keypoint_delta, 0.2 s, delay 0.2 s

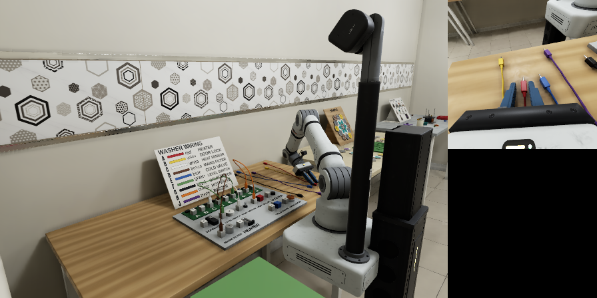R 476 577 1468, 45 57 -68, -83 0 -55, 26. Base. Camera 1415, -1 25 97, 100 3 0

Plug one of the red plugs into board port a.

R501504498480499486523500515
